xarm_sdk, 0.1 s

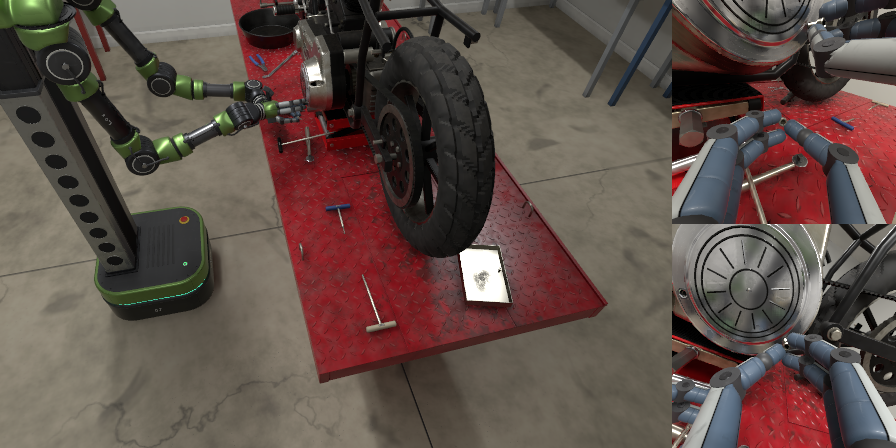R 722 -59 968, 100 -1 8, -5 -84 54, 0, tips 0 -7 144, 12 12 147, -12 4 144. L 705 -7 873, 81 -59 -7, -59 -81 1, 0, tips 0 9 145, 12 -12 146, -12 -5 144. Base. Camera 502 -1423 1906, 17 63 -76, 97 -23 2
right.set_servo_cartesian([722.0, -58.8, 967.8, 82.0, -57.2, 96.1])
right.set_gripper_position(0)
right.move_thumb(0.0, -7.1, 144.3)
right.move_index(11.5, 12.1, 146.9)
right.move_middle(-11.5, 4.1, 144.3)
left.set_servo_cartesian([705.5, -6.9, 872.5, 171.9, -86.0, -27.8])
left.set_gripper_position(0)
left.move_thumb(0.0, 8.9, 145.3)
left.move_index(11.5, -11.5, 146.3)
left.move_middle(-11.5, -4.6, 144.1)
base.move(0.0, 0.0, 0.0)

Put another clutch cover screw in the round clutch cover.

right.set_servo_cartesian([720.1, -58.8, 967.9, 82.0, -57.2, 96.0])
right.move_thumb(0.0, -3.9, 143.1)
right.move_index(11.5, 7.3, 145.2)
right.move_middle(-11.5, 3.9, 144.3)
left.set_servo_cartesian([705.4, -6.9, 872.6, 171.3, -86.0, -27.2])
left.set_gripper_position(1)
left.move_thumb(0.0, 8.0, 144.3)
left.move_index(11.5, -8.5, 145.2)
left.move_middle(-11.5, -4.5, 143.8)
